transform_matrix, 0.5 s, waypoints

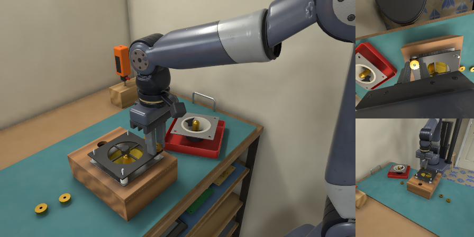R 467 120 123, 0 0 -100, -22 98 0, 23. Camera 67 421 511, 62 -58 -53, -68 -73 0
matrix: -0.976 -0.217 -0.002 0.467 -0.217 0.976 0.002 0.120 0.002 0.002 -1.000 0.123; gripper: 0.023

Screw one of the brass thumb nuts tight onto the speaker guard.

matrix: -0.680 0.733 -0.003 0.466 0.733 0.680 0.002 0.120 0.003 -0.001 -1.000 0.124; gripper: 0.000
